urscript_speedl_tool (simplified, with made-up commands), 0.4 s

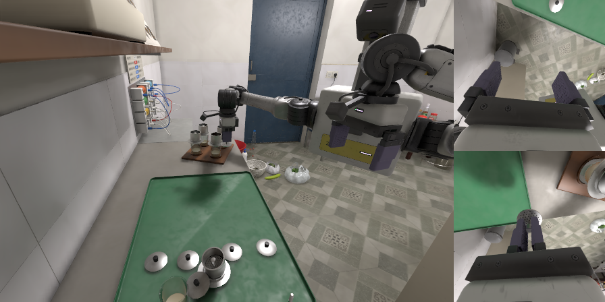R 7 343 848, 0 100 0, -16 0 99, 10. L 270 177 383, 0 100 0, -30 0 95, 94. Base. Camera 1329, 1 43 90, 100 -2 0

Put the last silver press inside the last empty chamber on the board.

right: speedl(in_tool([0.038, 0.239, -0.039, 0.00, 0.00, 0.00]), a=5)
right: rq_move(254)
left: speedl(in_tool([0.000, 0.000, 0.000, 0.00, 0.00, 0.00]), a=5)
left: rq_move(0)
set_base([0.000, 0.000, 0.000])
